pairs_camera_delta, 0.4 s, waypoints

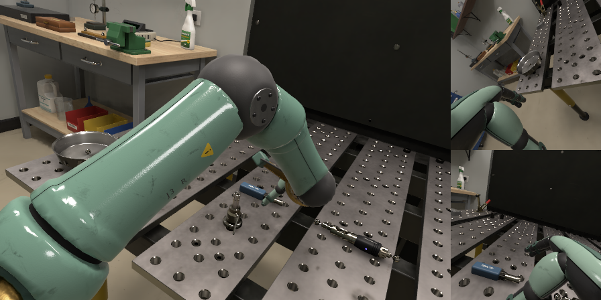R 111 76 619, -39 46 80, 68 -45 58, 81, tips 12 -11 103, 20 87 105, 5 90 106. L -338 54 410, -13 89 44, 20 46 -87, 81, tips 13 10 103, 18 -89 104, 3 -89 105. Camera 395, 13 -89 -44

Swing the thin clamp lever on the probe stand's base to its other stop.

R: position x=-10 y=+36 z=-36 rotation rx=+6.4 ry=-2.3 rz=+13.1 thumb thumb_x=+0 thumb_y=+0 thumb_z=+0 index index_x=+0 index_y=+2 index_z=-1 middle middle_x=+0 middle_y=+0 middle_z=+0 | L: position x=-1 y=+0 z=+0
